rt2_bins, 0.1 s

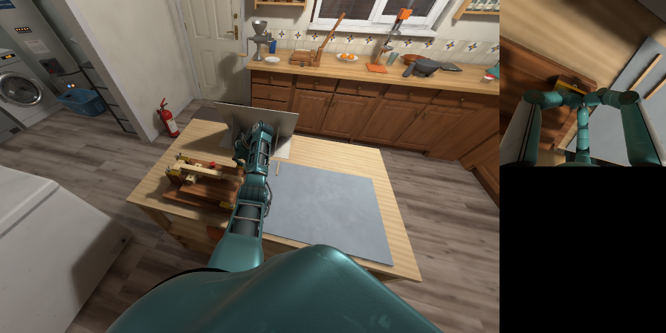R 466 -409 70, 0 0 -100, -89 -46 0, 8, tips 0 -10 135, 9 5 138, -14 8 136. Base. Head -45 50. Camera 85 -56 694, 45 -45 -77, -71 -71 0

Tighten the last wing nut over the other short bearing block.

0 128 128 128 128 128 108 255 128 128 128 128 128 128 128 128 128 128 128 128 128 128
